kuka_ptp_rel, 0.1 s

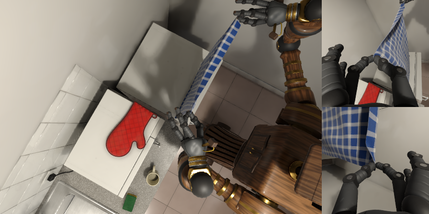R joints 67 58 109 77 -105 12, 534 -407 653, 81 26 -53, 50 17 85, 0, tips 0 -9 145, 23 78 145, 0 7 147, -23 77 145. L joints 68 -8 118 50 -112 57, 535 22 671, 54 -79 -28, -76 -33 -56, 0, tips 0 4 144, 23 -77 145, 0 -6 148, -23 -78 145. Torso joints 833. Camera 616 99 1385, 4 -8 -100, -88 -48 0

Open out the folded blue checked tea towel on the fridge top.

R: PTP_REL {A1 -1.16, A2 -1.20, A3 -1.05, A4 -1.62, A5 1.65, A6 -1.48}
R: GRIP(0.1)
L: PTP_REL {A1 -0.20, A2 -0.23, A3 -2.30, A4 -1.49, A5 0.49, A6 -2.18}
